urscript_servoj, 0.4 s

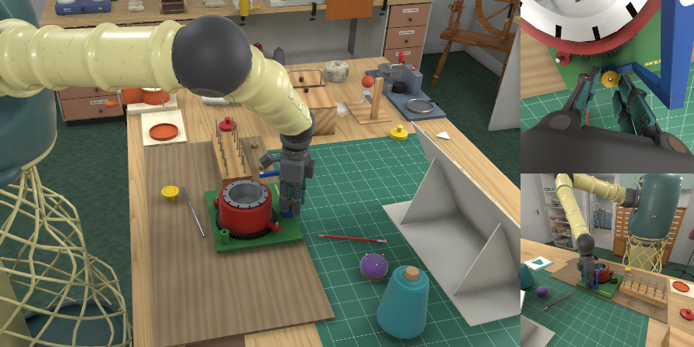R joints 110 47 36 104 -84 -50 89, 698 -337 74, 0 0 -100, 65 76 0, 33. Torso joints 847. Base. Camera 218 -1276 919, 31 75 -58, 92 -38 0
servoj([1.9190, 0.8239, 0.6362, 1.8200, -1.4735, -0.8716, 1.5491])
rq_move(181)
set_torso([0.847])
set_base([0.000, 0.000, 0.0000])

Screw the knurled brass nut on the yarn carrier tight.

servoj([1.9050, 0.8188, 0.6601, 1.8154, -1.4776, -0.8845, 0.9660])
set_torso([0.845])
set_base([0.000, 0.000, 0.0002])
